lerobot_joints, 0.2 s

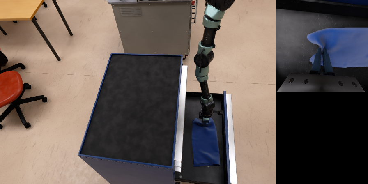R joints 1 17 -112 30 36 -27 125, 179 140 598, 0 1 -100, 71 70 1, 6. Torso joints 788. Camera 748 535 1971, -23 -53 -82, -81 57 -15
{"j1.pos": 0.9, "j2.pos": 17.3, "j3.pos": -112.4, "j4.pos": 29.6, "j5.pos": 36.3, "j6.pos": -27.3, "j7.pos": 124.6, "grip.pos": 8, "t1.pos": 787.7}

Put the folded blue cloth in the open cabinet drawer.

{"j1.pos": 1.2, "j2.pos": 17.4, "j3.pos": -112.6, "j4.pos": 29.7, "j5.pos": 36.1, "j6.pos": -27.3, "j7.pos": 125.0, "grip.pos": 5, "t1.pos": 787.7}
